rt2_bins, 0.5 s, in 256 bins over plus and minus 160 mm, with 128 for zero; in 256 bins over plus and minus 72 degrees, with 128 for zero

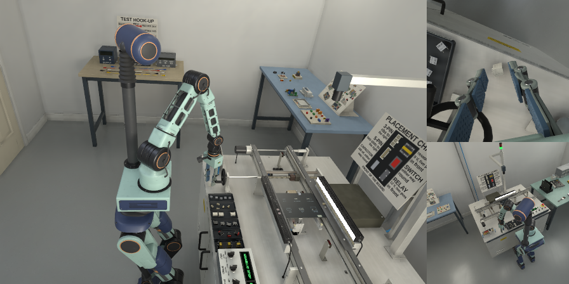R 320 246 13, 0 0 -100, -61 79 0, 38. Base. Camera 118 -1007 1066, 13 84 -53, 99 -10 9

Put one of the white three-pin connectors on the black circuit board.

0 116 135 132 100 121 166 179 128 128 128
